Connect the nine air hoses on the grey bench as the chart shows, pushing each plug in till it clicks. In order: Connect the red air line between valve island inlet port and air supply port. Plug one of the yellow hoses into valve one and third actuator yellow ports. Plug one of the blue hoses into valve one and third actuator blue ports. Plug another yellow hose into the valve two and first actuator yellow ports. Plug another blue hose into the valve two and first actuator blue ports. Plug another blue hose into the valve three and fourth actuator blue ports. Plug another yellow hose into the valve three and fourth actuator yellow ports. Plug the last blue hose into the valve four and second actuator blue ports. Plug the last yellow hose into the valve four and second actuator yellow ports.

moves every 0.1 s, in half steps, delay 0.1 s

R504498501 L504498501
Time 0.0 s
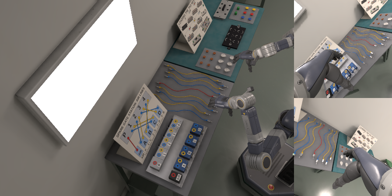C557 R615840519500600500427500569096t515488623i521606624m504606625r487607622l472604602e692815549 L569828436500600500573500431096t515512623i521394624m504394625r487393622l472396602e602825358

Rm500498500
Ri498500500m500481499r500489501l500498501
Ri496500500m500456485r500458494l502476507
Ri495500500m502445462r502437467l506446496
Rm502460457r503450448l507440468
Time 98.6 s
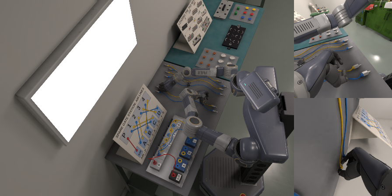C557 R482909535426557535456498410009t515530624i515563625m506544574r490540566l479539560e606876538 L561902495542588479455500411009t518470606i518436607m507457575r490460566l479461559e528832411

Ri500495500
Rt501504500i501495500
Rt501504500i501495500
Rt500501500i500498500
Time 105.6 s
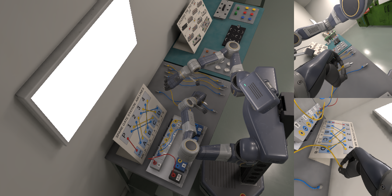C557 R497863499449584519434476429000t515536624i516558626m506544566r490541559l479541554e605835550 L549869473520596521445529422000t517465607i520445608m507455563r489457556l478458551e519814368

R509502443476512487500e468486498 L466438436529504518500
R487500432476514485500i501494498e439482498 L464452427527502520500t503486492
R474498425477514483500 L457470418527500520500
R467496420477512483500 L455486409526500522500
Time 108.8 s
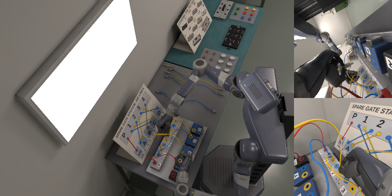C557 R488883426512582444401505486000t515536624i516557626m506544566r490542559l478540553e551845525 L508877392453525585414508450000t517465607i519445608m507454562r489457556l478458551e577878310

hold
hold
hold
R506504501499500504500 L502510500504500501500
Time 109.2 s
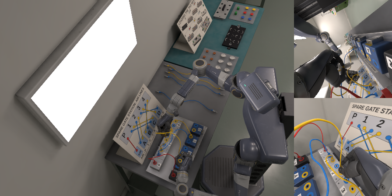C557 R488883426512582444401505486000t515536624i516557626m506544566r490542559l478540553e551845526 L508877392453525585414508450000t517465607i519445608m507454562r489457556l478458551e577878310

R508510502498500510500 L502522500507500504500
R506516501500500512500 L502534500509500504500
R506518501500500510500 L504540499511500504500
R506514499 L502538500509500504500
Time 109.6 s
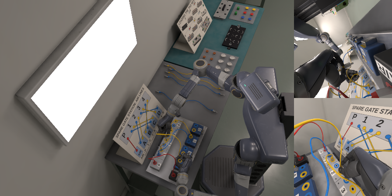C557 R489885426507582444401499486000t515536624i516557626m506544566r490542559l478540553e552848527 L508881392453520586414509450000t517465607i519445608m507454562r489457556l478458551e579882313

R502510500 L502530500
L502518500502500500500
L502510500
hold
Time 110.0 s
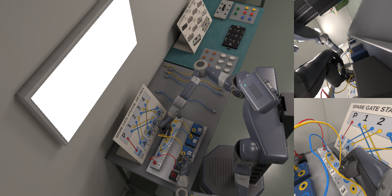C557 R489888426506582444401497486000t515536624i516557626m506544566r490542559l478540553e553850527 L508888392452514587414510451000t517465607i519445608m507454562r489457556l478458551e581886316

R504498501
hold
hold
R502502500498500500500 L502502500
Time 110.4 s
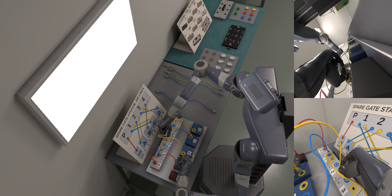C557 R489888426506582444401497486000t515536624i516557626m506544566r490542559l478541553e553850527 L508888392452514587414511451000t517465607i519445608m507454562r489457556l478458551e581886316

R502506500 L502504500
R502508500 L502506500
R502510500e500498500 L502510500500500502500
R502516500 L500514500
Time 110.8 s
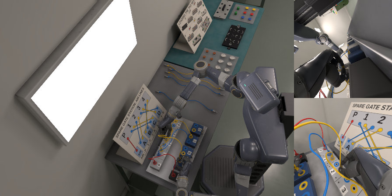C557 R489889426506582443401497486000t515536624i516557626m506544566r490542559l478541553e553851527 L508889392452514587414511451000t517465607i519445608m507454562r489457556l478458551e581887316

R502522502 L498516500
R502524502t500507498i501492497 L498518500t502491496i501508496m500500501
R502520502t500508498i502491497m500500499r500501499 L498516500t502489495i501509495
R502518502t499507498i501492498 L498512500t503488494i502511494
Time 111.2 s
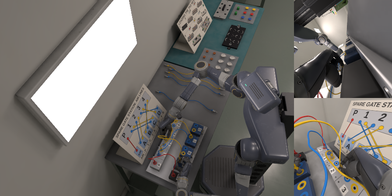C557 R489891426505582442401496486000t517536624i516557625m506544566r490542559l478541553e553852527 L508891391452514587414510451000t516464606i519445608m507454562r489457556l478458551e581887317

Rm500500501 Lt504487493i503512492
Rr500500501l500500501 Lt504486492i503514491
Rm500500502r500499501 Lt504485492
R504516501r500499502
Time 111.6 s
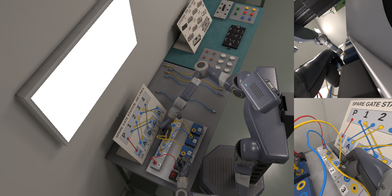C557 R489892426505581442401496486000t517536624i516557626m506544566r490542558l478541553e554853527 L508892391452514587414510451000t515464606i519445608m507454563r489457556l478458551e581887317

R506520501 L500510498
R506524501l501500501
R506526501
R506528501
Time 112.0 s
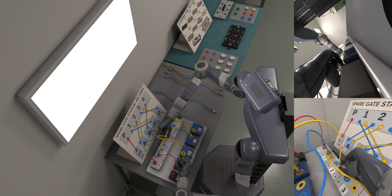C557 R489892426505581442401496486000t518536624i516557626m506544567r490541560l478540554e554853527 L508892391452514587414510451000t515463607i519445608m507454563r489457556l478458551e581887317

L498514498
L498518498
R502516498 L498518498
R499510496 L499518496
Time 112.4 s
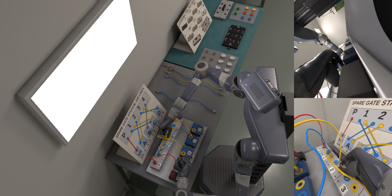C557 R489893426505581442401496486000t518536624i516557626m506544567r490541560l479540554e554854527 L508892391452513587413510451000t515463607i519444609m507454563r489457556l478458551e581887317

R499504496
R501500496 L500512498
R502500498 L502506500
R504498499t499510497i501490496r500500499l500500499 L503500505
